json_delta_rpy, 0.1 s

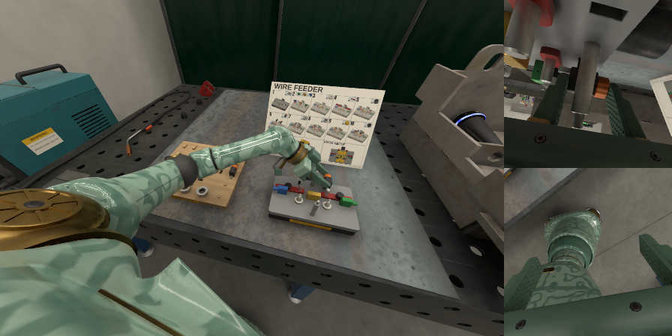R 334 -195 333, 0 0 -100, 0 -100 0, 110. L 589 64 85, 29 -74 -60, 93 36 0, 43. Base. Head 35 44. Camera 146 47 493, 59 41 -70, 57 -82 0

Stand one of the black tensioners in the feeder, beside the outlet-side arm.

{"left": {"position": {"x": -0.6, "y": 1.3, "z": -1.2}, "grip": 0.31}}
